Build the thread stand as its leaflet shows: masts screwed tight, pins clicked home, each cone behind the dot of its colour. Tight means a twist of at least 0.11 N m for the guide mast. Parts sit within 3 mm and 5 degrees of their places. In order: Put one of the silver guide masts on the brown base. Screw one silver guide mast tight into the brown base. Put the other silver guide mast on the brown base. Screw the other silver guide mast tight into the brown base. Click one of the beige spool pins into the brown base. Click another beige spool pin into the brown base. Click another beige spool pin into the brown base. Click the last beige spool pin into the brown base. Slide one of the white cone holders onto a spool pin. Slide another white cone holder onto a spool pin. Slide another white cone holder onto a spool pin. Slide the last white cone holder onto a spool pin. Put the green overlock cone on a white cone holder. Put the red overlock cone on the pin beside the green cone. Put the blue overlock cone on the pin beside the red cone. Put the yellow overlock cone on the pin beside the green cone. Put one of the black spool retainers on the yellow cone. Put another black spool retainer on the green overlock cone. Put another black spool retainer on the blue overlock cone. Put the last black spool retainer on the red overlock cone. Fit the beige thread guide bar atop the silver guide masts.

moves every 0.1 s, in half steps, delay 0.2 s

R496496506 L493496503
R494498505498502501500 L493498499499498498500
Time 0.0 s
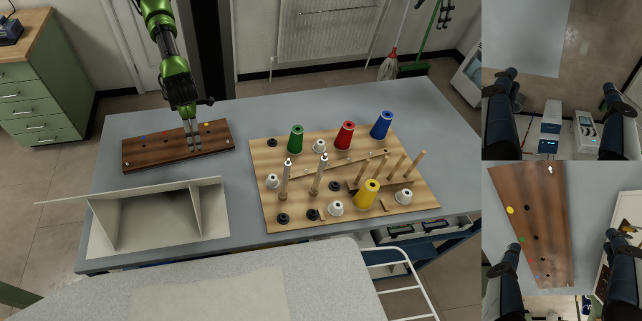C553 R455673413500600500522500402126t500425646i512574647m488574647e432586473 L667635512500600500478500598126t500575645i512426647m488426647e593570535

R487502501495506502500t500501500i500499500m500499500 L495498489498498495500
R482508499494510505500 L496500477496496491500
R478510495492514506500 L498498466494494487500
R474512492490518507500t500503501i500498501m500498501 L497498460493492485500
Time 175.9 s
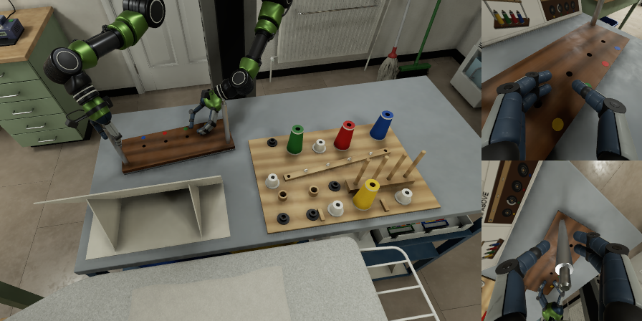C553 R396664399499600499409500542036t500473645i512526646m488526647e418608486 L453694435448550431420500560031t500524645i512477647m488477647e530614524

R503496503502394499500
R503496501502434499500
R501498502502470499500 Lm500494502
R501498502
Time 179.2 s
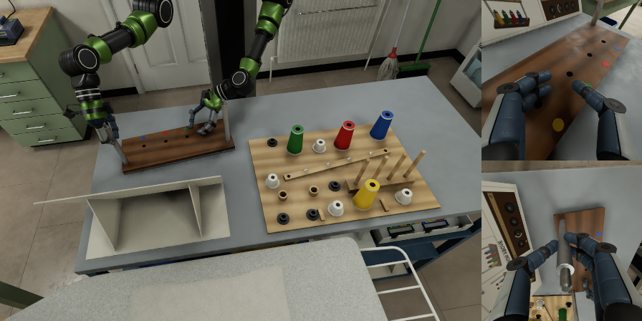C553 R395664398501600500502500600006t500488644i512512646m488510646e426614497 L453694435448550431420500560030t500524645i512477647m488477646e530614524

Rt500498500i500503500m500503500
Rt500498499i500504499m500504499
Rt500492500i500509500m500509500
Rt500486500i500513500m500515500
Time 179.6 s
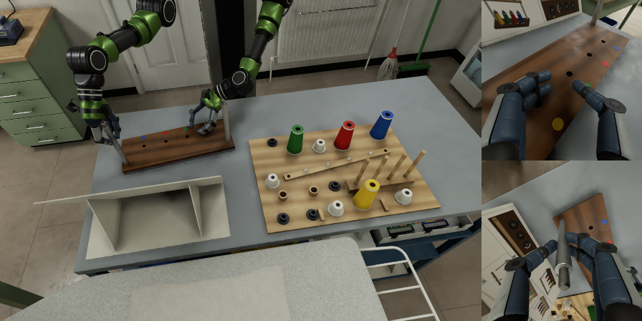C553 R395663398500600499513501599011t500485645i512514646m488513646e426614497 L453694436448550431420500560030t500524645i512477647m488477647e530614524

Rt500490501i500510501m500511501 Lm500494501
Rm500506500
hold
R503500501501478502500
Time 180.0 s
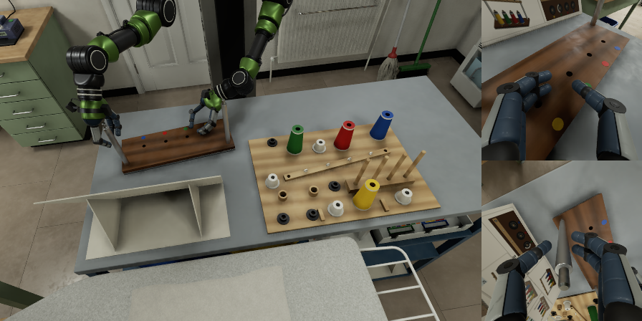C553 R395663398500600499513501599035t500474645i512525646m488526647e426614497 L453694435448550431420500560031t500524645i512477647m488477647e530614524

R503500503501440502500
R503498503500404500500
R503498503500382500500
R503498503499374498500
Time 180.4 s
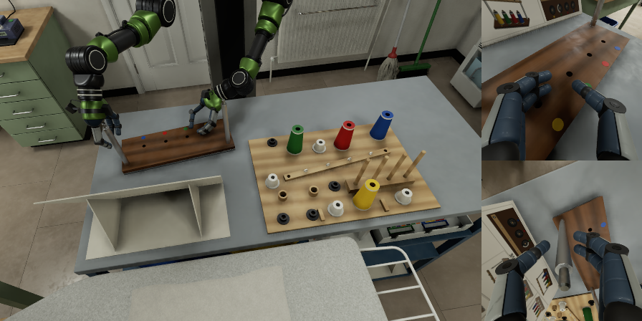C553 R395664398499600500495500600036t500473645i512526647m488526646e425613496 L453694435448550431420500560031t500524645i512477647m488477647e530614524

R505496502499372498500
R505496502499372498500 Lm500495502
R503496503499372498500
R502498504500372500500
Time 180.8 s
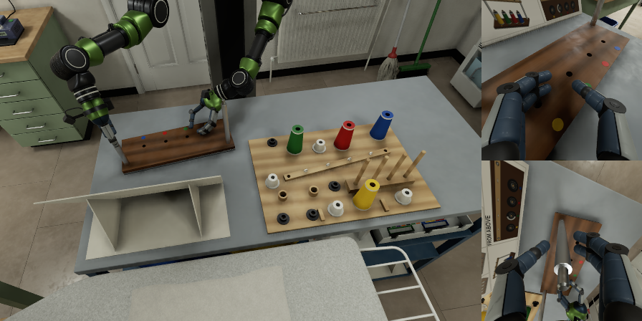C553 R395664399499600500431500572036t500473645i512526647m488526646e419609489 L453694435448550431420500560031t500524645i512477647m488477647e530614524

R502498504502372499500
R502498504502394499500
R503496503501432497500
hold
